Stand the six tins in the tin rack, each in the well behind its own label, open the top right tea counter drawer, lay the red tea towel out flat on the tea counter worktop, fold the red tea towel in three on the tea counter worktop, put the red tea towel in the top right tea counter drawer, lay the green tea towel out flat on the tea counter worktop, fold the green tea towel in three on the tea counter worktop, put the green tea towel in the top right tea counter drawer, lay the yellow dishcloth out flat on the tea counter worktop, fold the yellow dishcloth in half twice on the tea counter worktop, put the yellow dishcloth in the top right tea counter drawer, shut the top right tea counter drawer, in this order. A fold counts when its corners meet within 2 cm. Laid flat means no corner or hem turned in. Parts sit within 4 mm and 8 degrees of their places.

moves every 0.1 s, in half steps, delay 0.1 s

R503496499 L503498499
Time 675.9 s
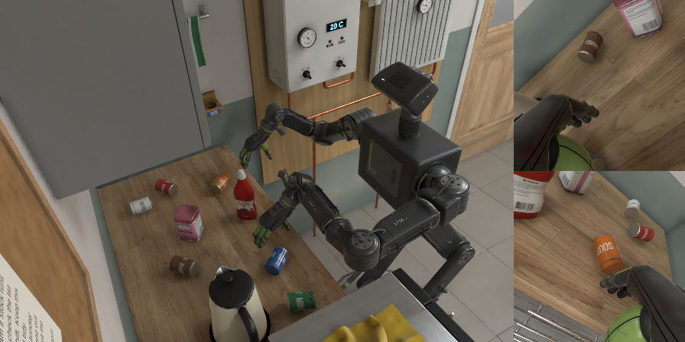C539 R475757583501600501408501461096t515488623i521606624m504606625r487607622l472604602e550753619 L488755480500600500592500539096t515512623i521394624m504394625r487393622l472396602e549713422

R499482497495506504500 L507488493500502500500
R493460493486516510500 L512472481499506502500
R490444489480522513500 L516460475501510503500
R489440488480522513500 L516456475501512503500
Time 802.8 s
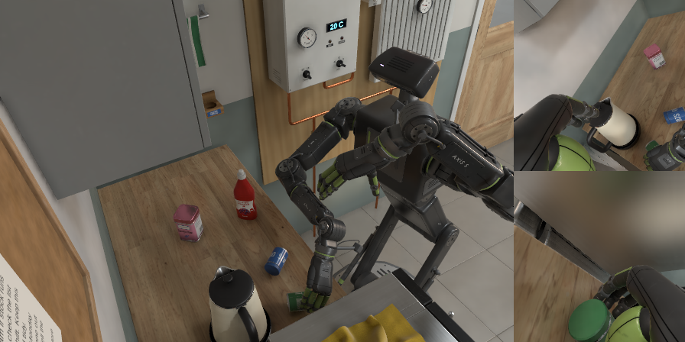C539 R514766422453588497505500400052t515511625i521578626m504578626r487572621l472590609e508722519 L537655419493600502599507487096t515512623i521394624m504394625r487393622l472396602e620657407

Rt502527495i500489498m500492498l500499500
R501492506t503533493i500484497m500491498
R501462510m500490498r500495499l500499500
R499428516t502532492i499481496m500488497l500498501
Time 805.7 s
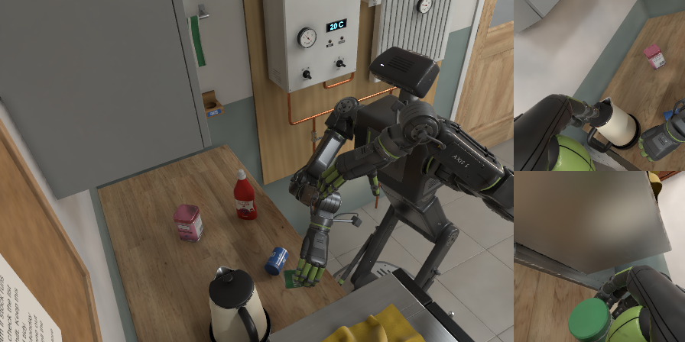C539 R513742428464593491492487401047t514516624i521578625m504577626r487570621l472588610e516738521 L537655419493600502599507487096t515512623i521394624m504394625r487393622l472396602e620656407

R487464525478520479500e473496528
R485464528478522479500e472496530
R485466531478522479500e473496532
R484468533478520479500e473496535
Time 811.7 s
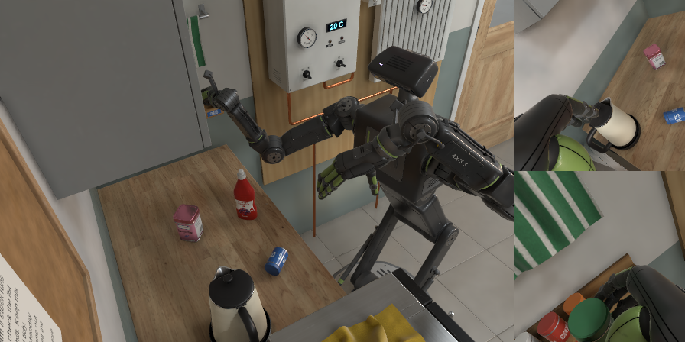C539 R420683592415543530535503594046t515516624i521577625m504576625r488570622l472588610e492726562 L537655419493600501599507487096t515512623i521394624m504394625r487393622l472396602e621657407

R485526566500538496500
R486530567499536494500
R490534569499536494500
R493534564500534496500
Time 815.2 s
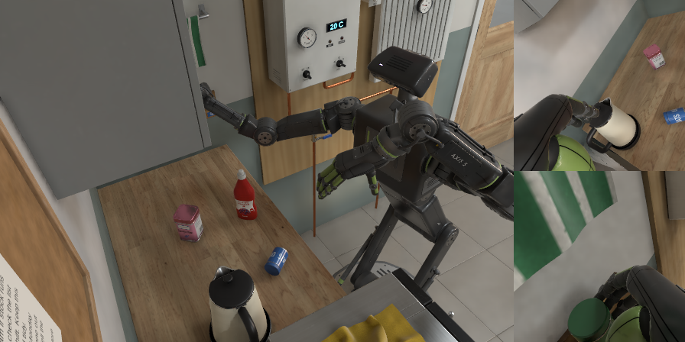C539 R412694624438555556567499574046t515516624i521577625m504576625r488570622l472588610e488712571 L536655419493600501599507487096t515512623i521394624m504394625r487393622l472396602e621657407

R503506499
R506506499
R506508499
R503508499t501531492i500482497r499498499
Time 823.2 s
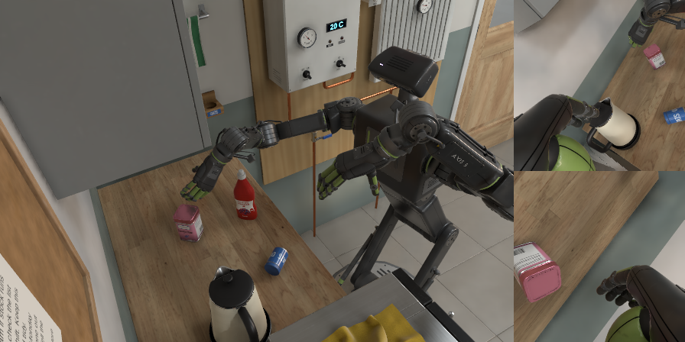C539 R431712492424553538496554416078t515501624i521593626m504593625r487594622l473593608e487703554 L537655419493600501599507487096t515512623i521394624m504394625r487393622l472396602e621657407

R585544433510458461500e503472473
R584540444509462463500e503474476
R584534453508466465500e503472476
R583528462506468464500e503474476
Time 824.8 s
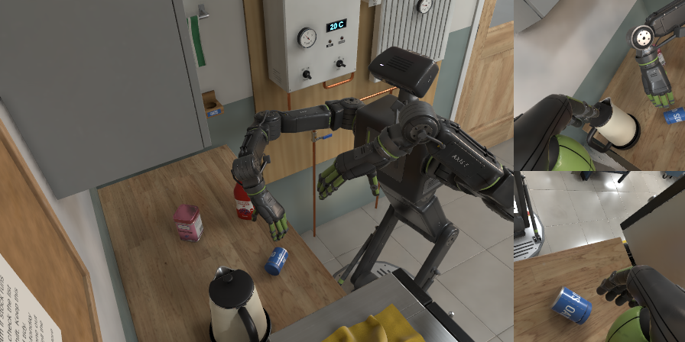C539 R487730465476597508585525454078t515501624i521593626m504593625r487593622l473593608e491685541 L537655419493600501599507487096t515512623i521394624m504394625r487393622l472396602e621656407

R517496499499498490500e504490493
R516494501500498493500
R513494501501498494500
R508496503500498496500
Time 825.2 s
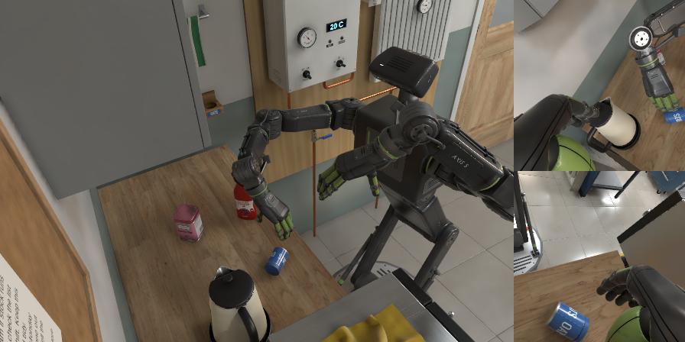C539 R491729464483598508588519456078t515501624i521593626m504593625r487593622l473593608e491684540 L537655419493600502599507487096t515512623i521394624m504394625r487393622l472396602e621657407

hold
hold
hold
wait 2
R499500506
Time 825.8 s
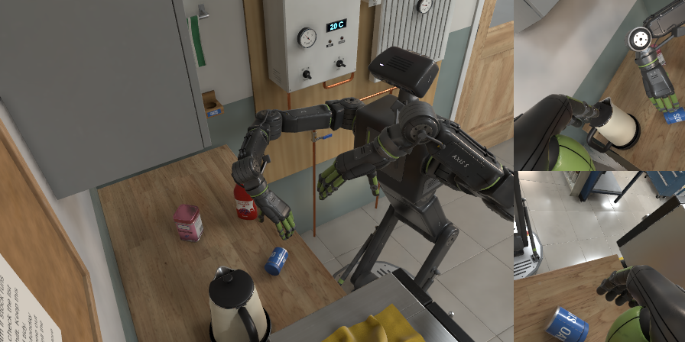C539 R491729464484598508588517456078t515501624i521593626m504593625r487593622l473593608e491684540 L537655419493600501599507487096t515512623i521394624m504394625r487393622l472396602e621657407

hold
hold
hold
R499528497
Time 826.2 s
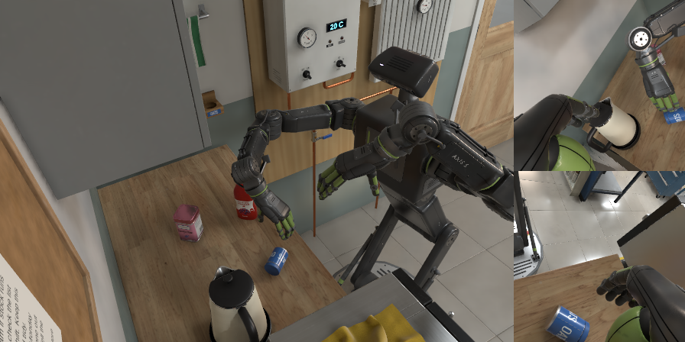C539 R491729464484598508588517456078t515501624i521593626m504593625r487593622l473593608e491684540 L537655419493600501599507487096t515512623i521394624m504394625r487393622l472396602e621657407

R497558489e502526485
R496572483e506532480
R494570482e507536481
R496572483e508540479
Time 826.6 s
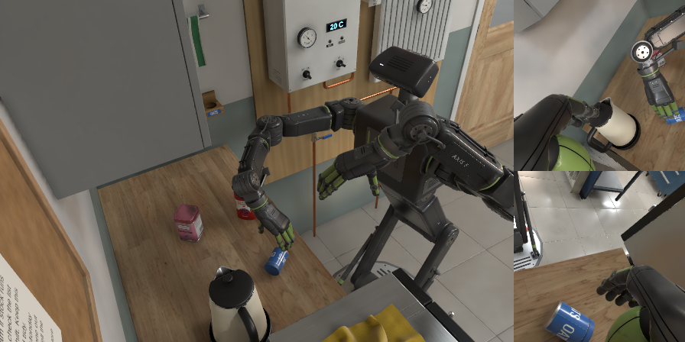C539 R490743461485598508588517456078t515501624i521593626m504593625r487593622l473593608e492691537 L537655419493600502599507487096t515512623i521394624m504394625r487393622l472396602e621657407

R497566486e508536479
R499540494
R500512500
hold
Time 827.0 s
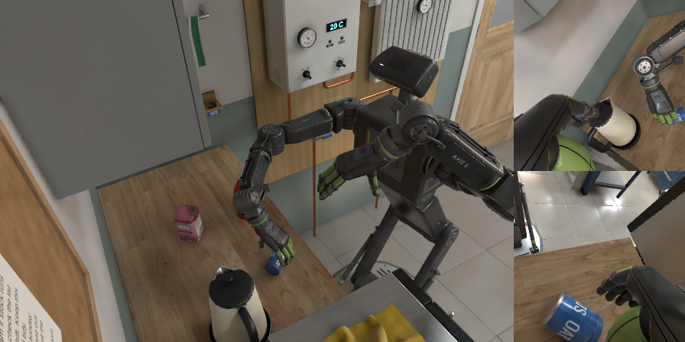C539 R489753459484598508588518456078t515501624i521593626m504593625r487593622l473593608e493696534 L537655419493600501599507487096t515512623i521394624m504394625r487393622l472396602e621656407

hold
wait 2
R501516503
R502534504t500501500i500501500r500499500l499501500
R501542506498500499500i500499500m500499500
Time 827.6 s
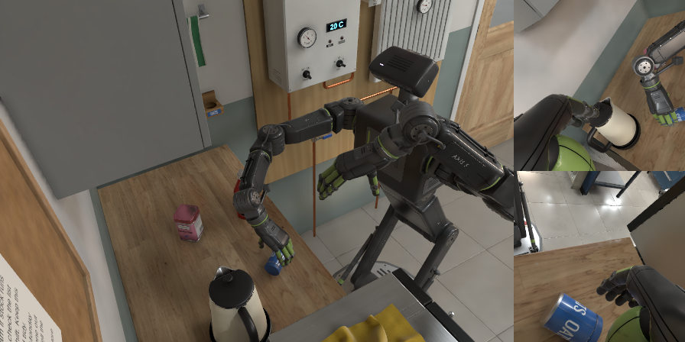C539 R489755459484598508588518456078t515501624i521593626m504593625r487593622l473593608e493698534 L537655419493600502599507487096t515512623i521394624m504394625r487393622l472396602e621657407

R500538504i500501500m501500500
R500538504t500506501i500499500m500498500
R502538504t500501500i500499500m500499500
R502522504t500505500m500499500
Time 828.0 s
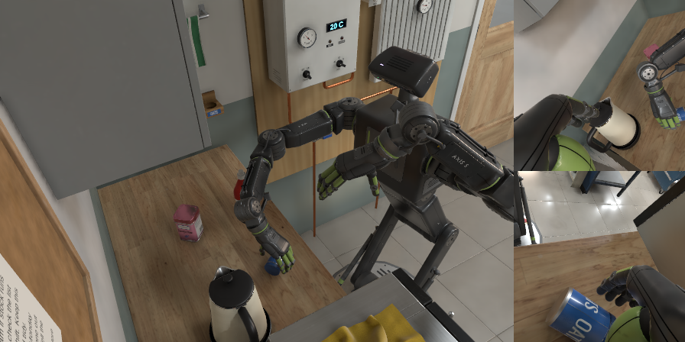C539 R489764459485599507588517456074t515504625i521593626m504592625r487593622l472594607e493703534 L537655419493600502599507487096t515512623i521394624m504394625r487393622l472396602e621657407

R501506503t500497500
R501498503t500497500
Rt500503500i500497500m500495500r500495500l501496501
Rt500503500
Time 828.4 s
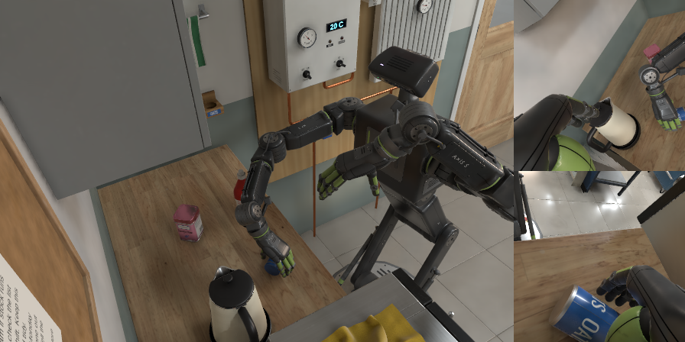C539 R490767459485599507588517456073t515503625i521591626m504591625r487591622l472593608e493704534 L537655419493600501599507487096t515512623i521394624m504394625r487393622l472396602e621657407

Rt500503500i500497500m500495500r500495500l500494501
Rt500503500i500497500m500495500r500495500l500493501
Ri500497500m500495500r500495500l500493500
Rt500503500i500496500m500495500r500495500l500495500
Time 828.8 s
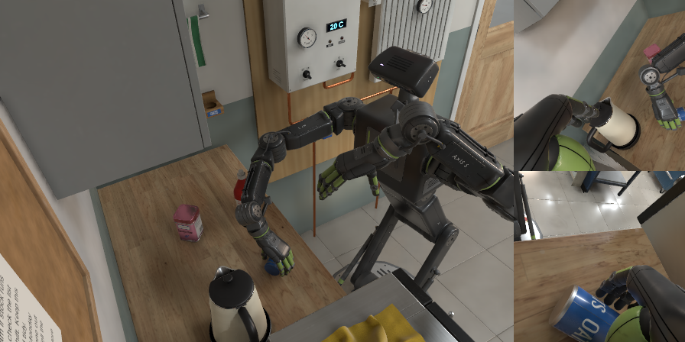C539 R489767459485599507588517456063t515508625i521587626m504584625r487584622l473583609e493704534 L537655419493600502599507487096t515512623i521394624m504394625r487393622l472396602e621657407

Rt500503500m500495500r500495500l500495500
Rt500503500i500496500m500495500r500495500l500494500
Rt500503500i500496500m500495500r500495500
Rt500504500i500496500m500495500r500495500l500495500
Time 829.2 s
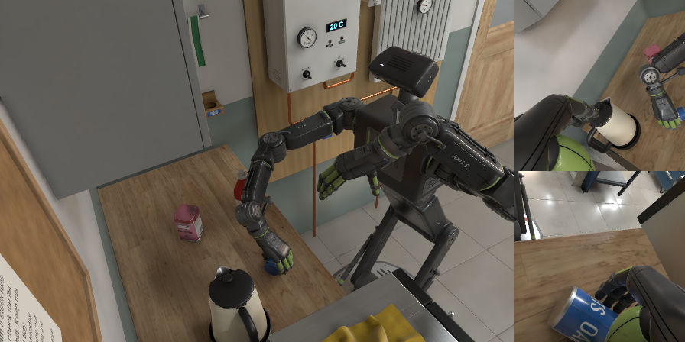C539 R489766459485599507588517456055t515511625i521583626m504578625r487578622l473577609e493704534 L537655419493600502599507487096t515512623i521394624m504394625r487393622l472396602e621657407

Rt500499500i500496500m500499500r500495500l500495500
Ri500495500r500498500l500495500
Ri500495500m500501500r500501500l500495500
Ri500494500r500501500l500495500
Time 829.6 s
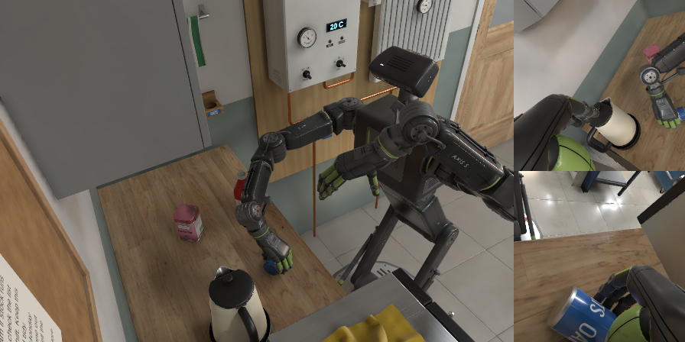C539 R489766459485599507588517456053t515509625i521577626m504577626r487576622l472570609e493704534 L537655419493600502599507487096t515512623i521394624m504394625r487393622l472396602e621657407

Ri500494500l500495500
Rt500507499i500497499m500498499r500499500l500504500
Rt501520498i500492498m500495499r500497499l500505500
R500494504t502531494i500486496m500492498r500496499
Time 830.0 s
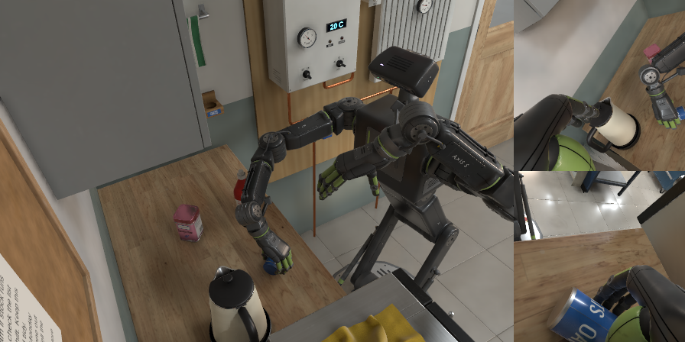C539 R489767459485599507588517456049t515511624i521575625m504576625r487576622l472571609e493704534 L537655419493600502599507487096t515512623i521394624m504394625r487393622l472396602e621657407

R501472506t502532493i499483496m500492498r501495499
R500450507t502533493i499480496m500489498l500498500e496470507
R499438509e495464504
R495438511501502503500e496464507
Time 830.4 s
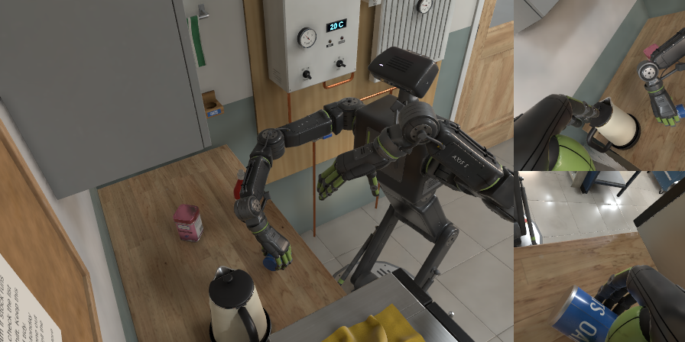C539 R489758460485599507588517456047t516513624i521575626m504575625r488575621l472570609e492699535 L537655419493600502599507487096t515512623i521394624m504394625r487393622l472396602e621657407

R471436524498508511500t501533492i500480495
R445436539498516518500
R433432548498522522500
R433434550499522525500
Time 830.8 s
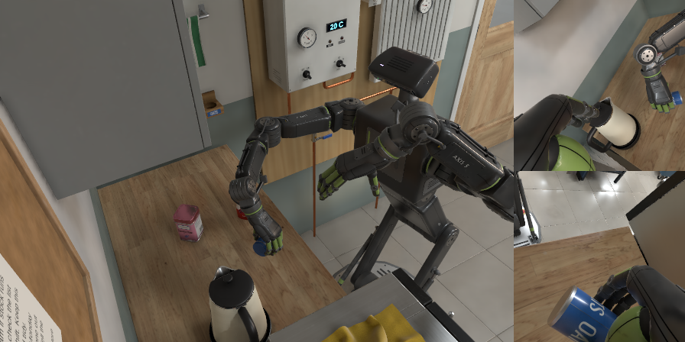C539 R479745466474596508581526447047t516513624i521575626m504575625r488575621l472570609e489690544 L537655419493600502599507487096t515512623i521394624m504394625r487393622l472396602e621657407

R434436549499522525500
R434436549499522525500e497454546
R436436550497522527500
R436434550497522527500
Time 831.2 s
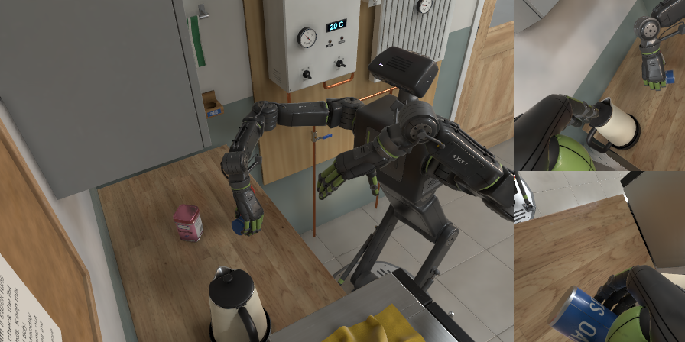C539 R464731477458590513564540434047t516513624i521575626m504575625r488575621l472570609e488680555 L537655419493600501599507487096t515512623i521394624m504394625r487393622l472396602e621657407

R437432552499524528500
R434430553498524529500
R434430553496524528500e508464533
R436434554497524527500e510466532
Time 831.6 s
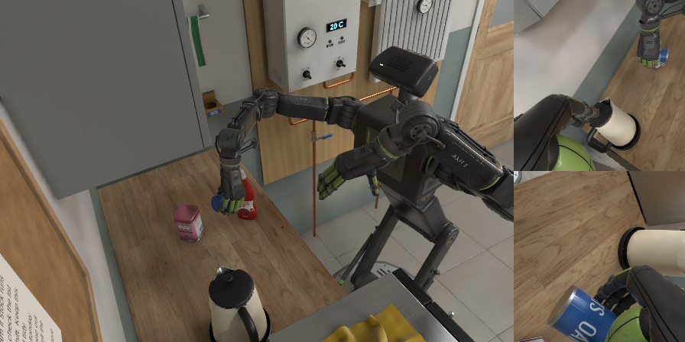C539 R448717488443580520542549424047t516513624i521575626m504575626r488575621l472570609e489673564 L537655419493600502599507487096t515512623i521394624m504394625r487393622l472396602e621657407

R438438553499524528500
R442446556498524529500
R443456557498524529500
R447466559496524528500
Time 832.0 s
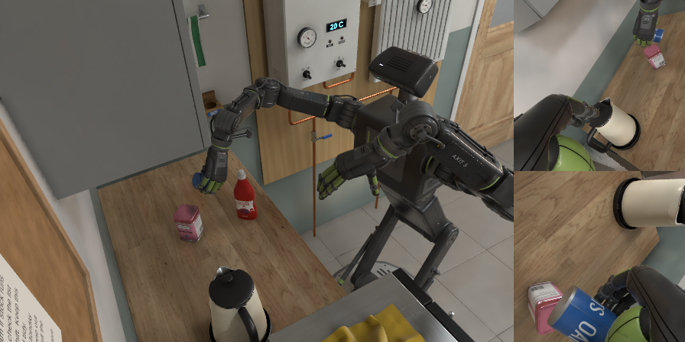C539 R435705500432567531517555418047t516513624i521575626m504575626r488575621l472570609e491668571 L537655419493600501599507487096t515512623i521394624m504394625r487393622l472396602e621657407

R449472560496524528500
R451476559498524529500e505494529
R451480559499524528500t500533492m501490497r500496500e506494525
R451480559497524527500e504500524
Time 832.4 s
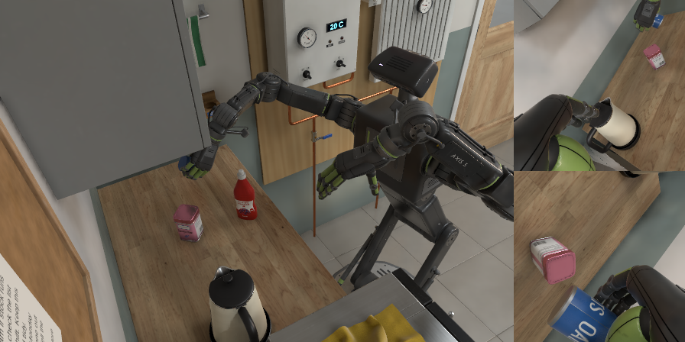C539 R423700514426552542490554416047t516513624i521575626m504575626r488575622l472570609e492667579 L537655419493600501599507487096t515512623i521394624m504394625r487393622l472396602e621657407

R452482557496524528500e502506523
R454482559498524529500e502506520
R453484560499524528500e501508517
R455484561499524528500e500510514
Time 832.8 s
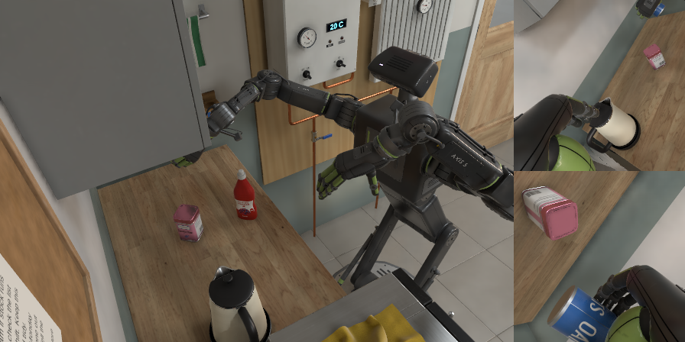C539 R412696527426538555465548420047t516513624i522575626m504575626r488575622l472570609e493669584 L537655419493600501599507487096t515512623i521394624m504394625r487393622l472396602e621657407

R456488562498524529500e499512513
R456490562496524528500e498512511
R459490562496524528500
R461494563499524528500
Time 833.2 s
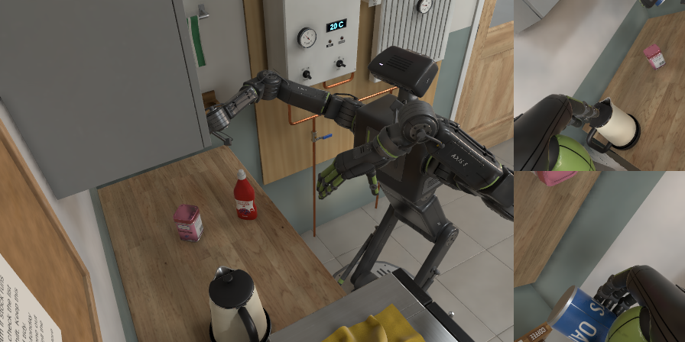C539 R402694541430524568442536427047t516513624i522575626m504575625r488575622l472570609e492671587 L537655419493600501599507487096t515512623i521394624m504394625r487393622l472396602e621657407

R463494564499522528500
R466496561497522527500
R480498539498514518500
hold
